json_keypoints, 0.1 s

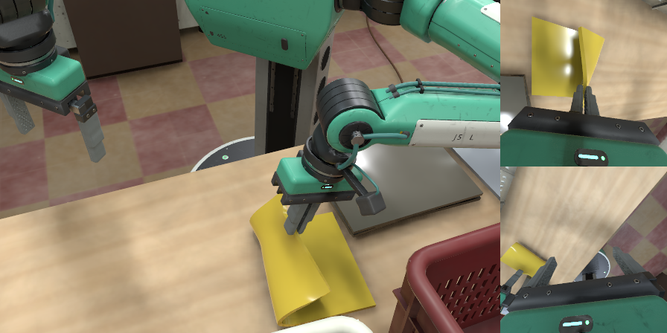R 621 -51 271, 0 0 -100, 0 -100 0, 110. L 508 248 117, 19 -18 -96, 67 -70 26, 4. Camera 922 370 697, -62 -30 -73, -43 90 0
{"right": {"points": [620.9, -51.1, 390.7, 620.6, 13.7, 270.6, 620.6, -116.3, 270.8]}, "left": {"points": [485.9, 270.2, 233.3, 516.4, 239.6, 120.7, 500.1, 256.6, 114.3]}}

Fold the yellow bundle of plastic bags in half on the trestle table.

{"right": {"points": [619.7, -50.5, 391.3, 619.6, 14.4, 271.2, 619.6, -115.6, 271.4]}, "left": {"points": [455.6, 303.0, 221.8, 488.5, 267.6, 111.5, 475.7, 281.6, 105.0]}}
